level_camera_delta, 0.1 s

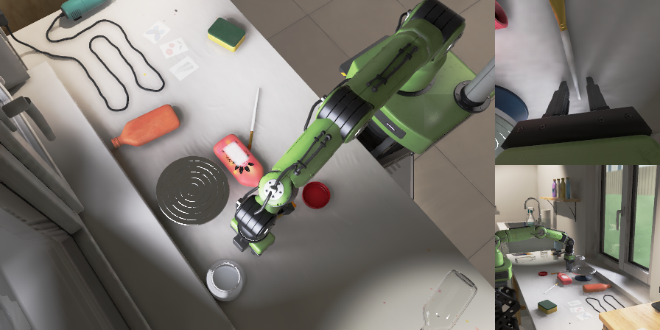R 56 1082 245, 0 100 0, 68 0 -73, 35. Camera 1844, 4 92 38, 100 -5 0

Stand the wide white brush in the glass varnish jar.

R500499501
